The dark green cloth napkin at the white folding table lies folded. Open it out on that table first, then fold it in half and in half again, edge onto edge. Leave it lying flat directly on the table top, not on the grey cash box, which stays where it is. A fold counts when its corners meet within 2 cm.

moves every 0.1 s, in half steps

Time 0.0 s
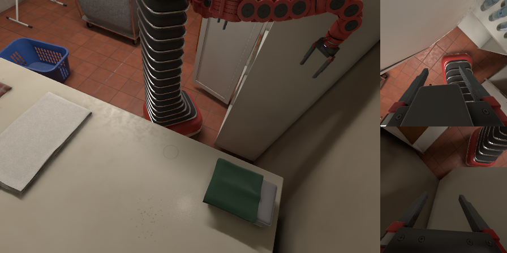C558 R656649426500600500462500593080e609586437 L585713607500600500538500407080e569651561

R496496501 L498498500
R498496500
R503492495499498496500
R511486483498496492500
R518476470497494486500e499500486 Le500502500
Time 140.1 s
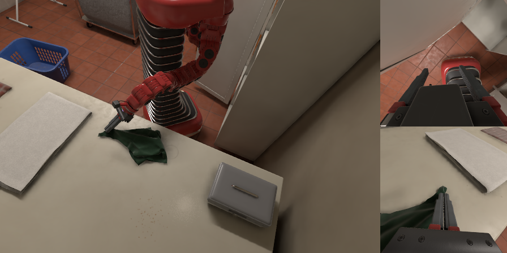C558 R428710365433564462450499586002e498687429 L584768607500600500538500407080e570704561

hold
hold
R498498502
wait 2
R503470505497500505514
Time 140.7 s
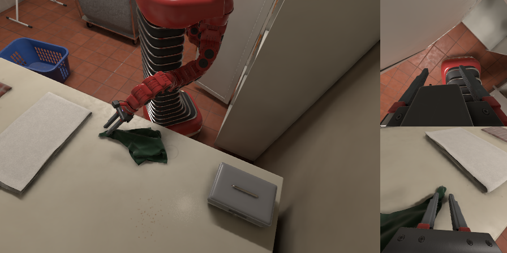C558 R428710365434564462450500586026e498687429 L584768607500600500538500407080e570704561

R511440506494500509500e498496511
R537414502492496512500e502492512
R565408497494492511500e513486514
R595416486497484507500e521476512
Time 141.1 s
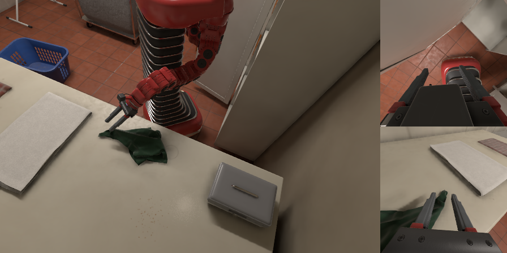C558 R433699365431559458448500586040e499686431 L584768607500600500538500407080e570704561

R618432479500478502500e525466513
R631442473504476497500e532462506
R638450467505474495500
R640456465505474495500
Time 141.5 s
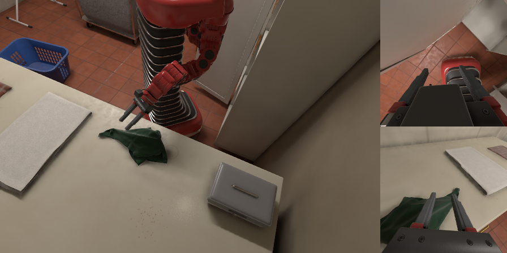C558 R451690362436559451439500579040e503681432 L584768607500600500538500407080e570704561

R643466462505472493500e543466481
R644478456507472492500e552470475
R644494454510474490500
R641504450512476489500
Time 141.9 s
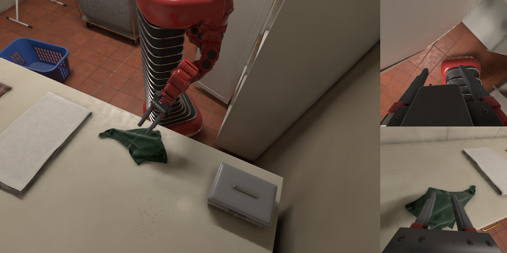C558 R476685354446563443427500568040e510677429 L584768607500600500538500407080e570704561

R634514449512478489500
R617518453512480489500
R598516461509482492500e561486471
R566510474505488495500
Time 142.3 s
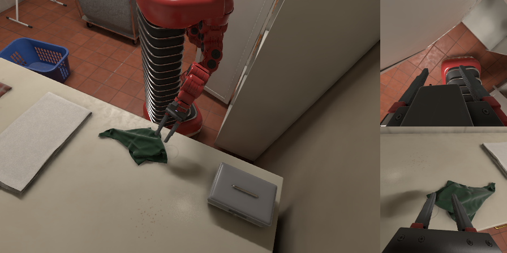C558 R493688346456569442420500560040e521675422 L584768607500600500538500407080e570704561

hold
hold
R504500499
hold
hold
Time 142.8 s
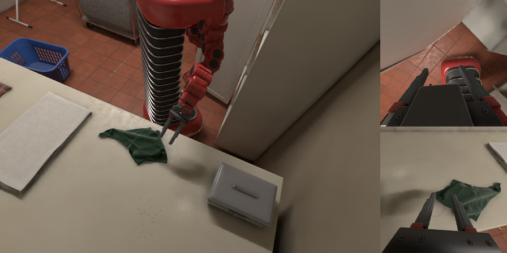C558 R497689345457569442419500559040e524674421 L584768607500600500538500407080e570704561

R489516498498514500484
R481534496496528503500
R474550495495538505500
R473554496493542506500
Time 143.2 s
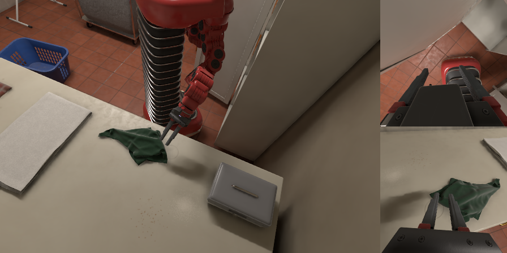C558 R495693345451569446426500567024e528677420 L584768607500600500538500407080e570704561

R473554497493542508500
R473560499495538505500
R482564500498526502500
R488566501502516500500e518538490
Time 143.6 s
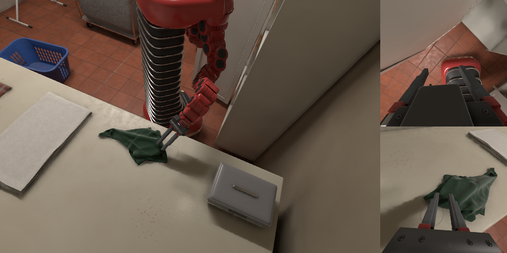C558 R491702344440566455440500580024e537681417 L585768607500600500538500407080e570704561

R494550501e505532495
R496530501502502498500e498518500
Re498506500
hold
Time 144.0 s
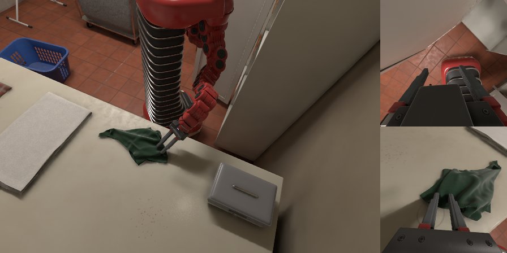C558 R490709344439567458443500582024e538685416 L584768607500600500538500407080e570704561

hold
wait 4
R496500501
R496502501
R498506500
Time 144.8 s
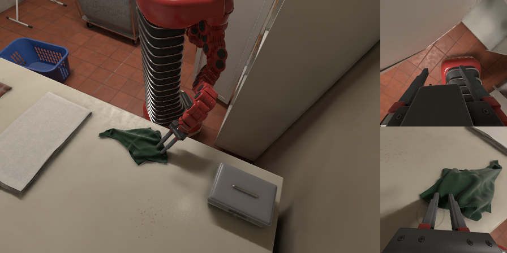C558 R490709344439567458443500582024e537685416 L584768607500600500538500407080e570704561

R498506500
R498508502
R498508502
R498508502
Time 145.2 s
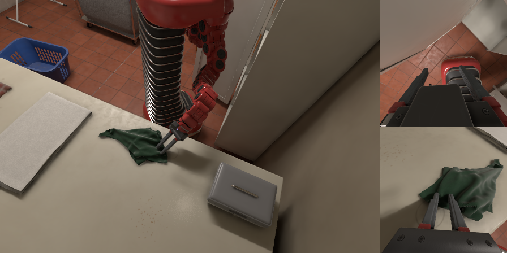C558 R490711344439567458443500582024e537686417 L584768607500600500538500407080e570704561

R498508500
R498508500
R498508500
R498508500
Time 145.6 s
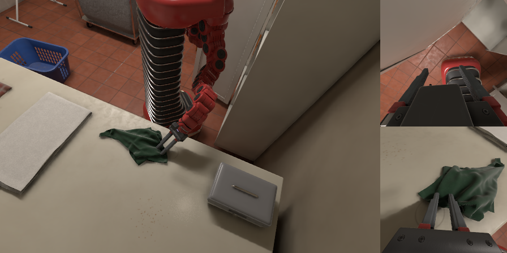C558 R490712344439567458443500582024e537687417 L584768607500600500538500407080e570704561

R498508500
R498498500
hold
hold
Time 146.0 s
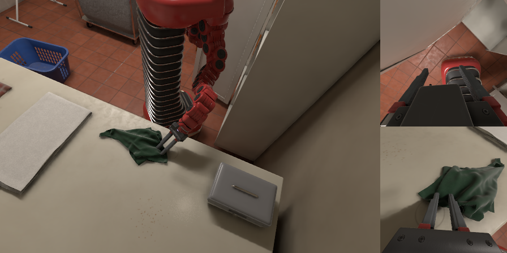C558 R490712344439567458443500582024e537687417 L585768607500600500538500407080e569704561

hold
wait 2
R498498502500500500494
hold
hold
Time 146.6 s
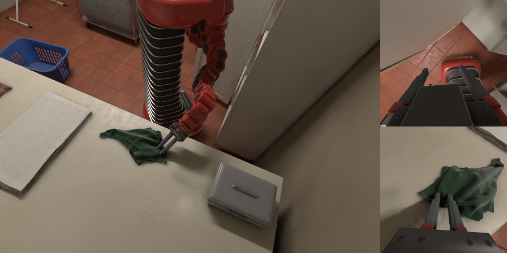C558 R490712344439567458443500582018e537687417 L584768607500600500538500407080e570704561

R498498500500500500494
hold
R498498500500500500496
hold
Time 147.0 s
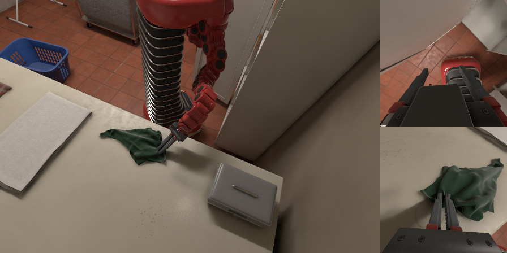C558 R490712344439567458443499582007e537687417 L584768607500600500538500407080e570704561

R498500500500500500497
hold
hold
hold
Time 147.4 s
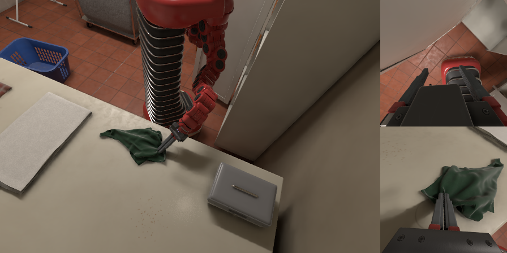C558 R490712344439567458443499582002e537687417 L584768607500600500538500407080e570704561

R498498502500500498497
hold
hold
R496500501500500500504
hold
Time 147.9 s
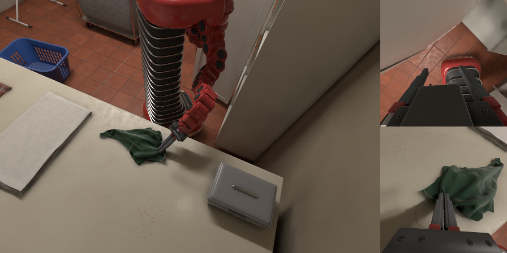C558 R490712344439567458443500582002e537687417 L584768607500600500538500407080e570704561

R498498500
hold
hold
R500472502496496503500
R503446505493492506500
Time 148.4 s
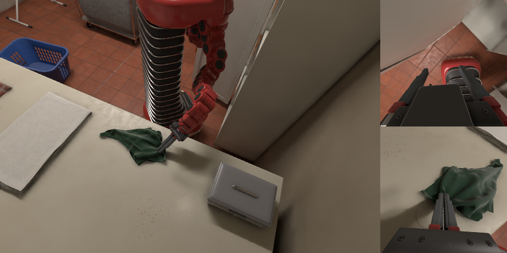C558 R491710344439567457442500581002e537687417 L585768607500600500538500407080e570704561

R506422507491490508500
R506418507492488510500
R507436505
hold
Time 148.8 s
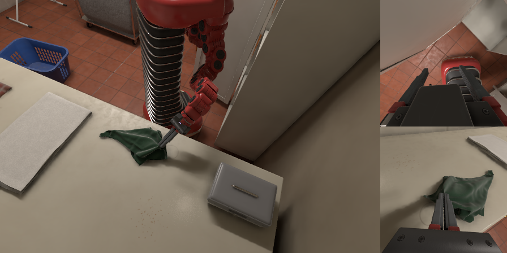C558 R492701345439562451438500578002e534684420 L584768607500600500538500407080e570704561

hold
hold
R498494500498500500500
hold
hold
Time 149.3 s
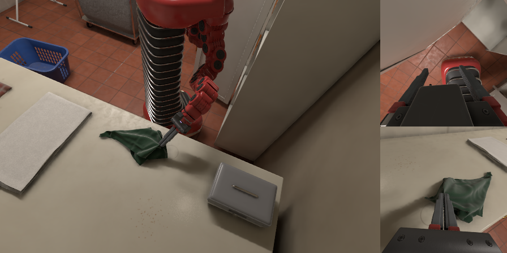C558 R492699345439561451437500578002e534683420 L584768607500600500538500407080e570704561

R504472501496494503500e492500500
R513444501495486505500
R519416504491480508500
R524404505491478508500
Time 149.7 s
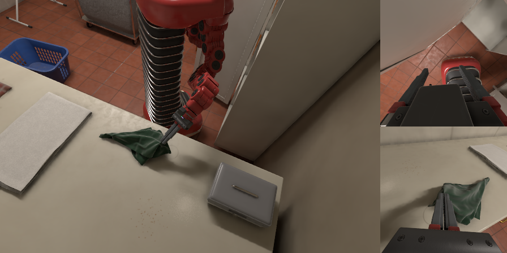C558 R494692345440559446433501575002e532682420 L584768607500600500538500407080e570704561

R530398506490476510500
R534398507490476510500
R542396507486474513500
R545400509482474514500
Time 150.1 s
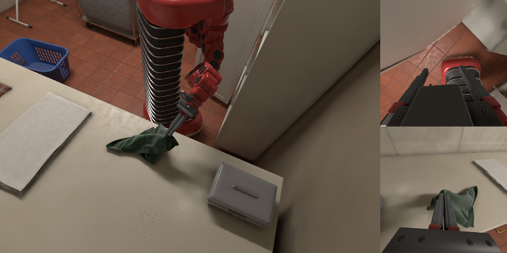C558 R500675346445551434424501565002e529676423 L584768607500600500538500407080e570704561

R551402512481474514500e481482514
R551406512481474514500e483480516 Le500498502
R551410512481476514500e485480515 Le500498500
R547420511482480512500
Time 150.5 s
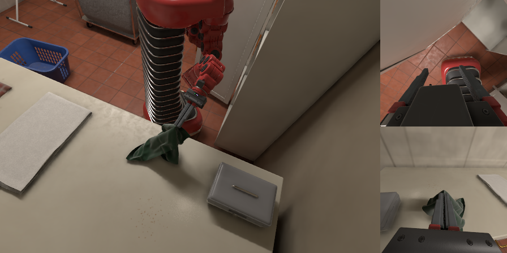C558 R508661347450539422416500554002e526673425 L584768607500600500538500407080e570704561

R535444509488486509500
hold
hold
R502492502
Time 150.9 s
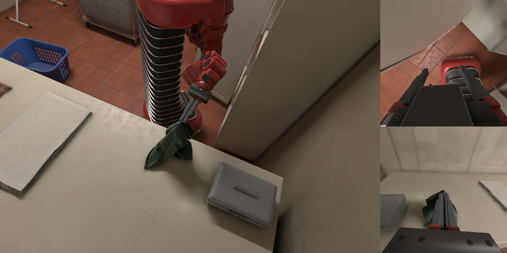C558 R511656348453534419414500550002e525671426 L585768607500600500538500407080e570704561

R500494502498498500500
R498496502
hold
hold
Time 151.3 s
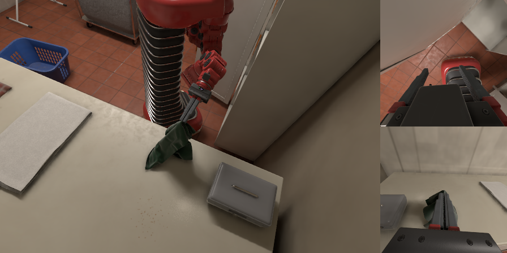C558 R511655348453534418413500550002e525671426 L584768607500600500538500407080e570704561

hold
hold
hold
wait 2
R489468498495502503500
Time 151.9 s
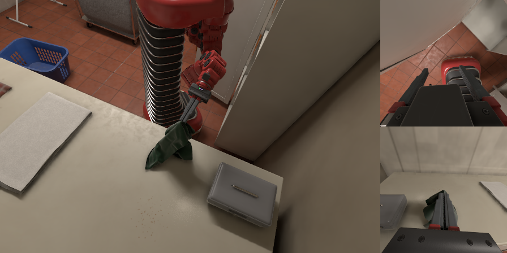C558 R511655348453534418413500550002e525671427 L584768607500600500538500407080e570704561

R483438495489506508500
R474404493482508512500e522470487
R472384494479510515500e533466483
R468376494477512515500e544466475
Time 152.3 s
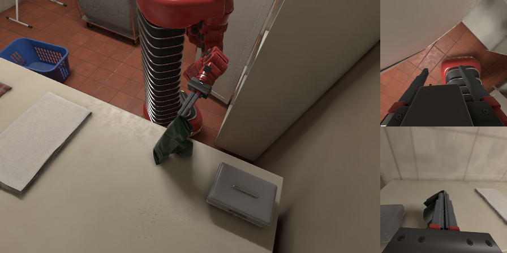C558 R508642347449525418415500553002e527667425 L584768607500600500538500407080e570704561

R466372495475512516500e545468472
R464370495473514518500e551470471
R461372498473514518500e547470472
R453374498474514520500e542466475
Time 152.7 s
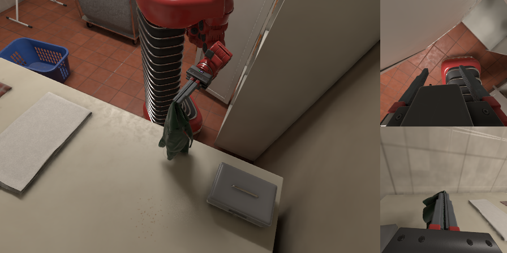C558 R503623345442510419419500558002e534661421 L584768607500600500538500407080e570704561

R445380501475514519500e532464477
R431384504477516517500e524462477
R424390508479516517500e513460475
R414398510481518516500e505460476
